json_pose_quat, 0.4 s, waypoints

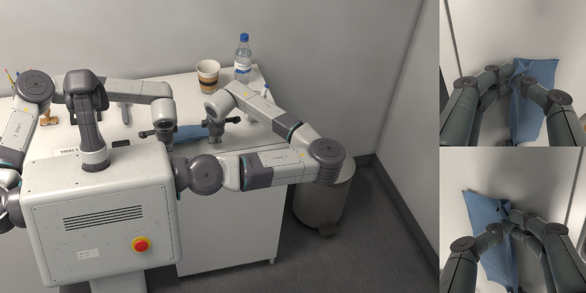R 491 -372 824, 37 1 -93, -93 0 -37, 0, tips 0 -9 145, 12 3 146, -12 3 147. L 489 -205 823, 37 0 -93, 93 0 37, 0, tips 0 6 145, 12 -6 146, -12 -5 147. Camera -777 -86 2104, 68 -17 -71, -23 -97 1
{"right": {"position": [0.491, -0.372, 0.824], "rotation": [0.136, -0.696, 0.692, -0.130], "gripper": 0.000, "thumb": [0.000, -0.009, 0.145], "index": [0.012, 0.003, 0.146], "middle": [-0.012, 0.003, 0.147]}, "left": {"position": [0.489, -0.205, 0.823], "rotation": [0.136, 0.694, 0.694, 0.134], "gripper": 0.000, "thumb": [0.000, 0.006, 0.145], "index": [0.012, -0.006, 0.146], "middle": [-0.012, -0.005, 0.147]}}

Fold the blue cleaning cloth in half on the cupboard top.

{"right": {"position": [0.486, -0.374, 0.825], "rotation": [0.137, -0.696, 0.693, -0.131], "gripper": 0.019, "thumb": [0.000, -0.023, 0.145], "index": [0.012, 0.022, 0.147], "middle": [-0.012, 0.022, 0.146]}, "left": {"position": [0.483, -0.204, 0.824], "rotation": [0.135, 0.694, 0.695, 0.134], "gripper": 0.019, "thumb": [0.000, 0.023, 0.145], "index": [0.012, -0.022, 0.146], "middle": [-0.012, -0.022, 0.147]}}
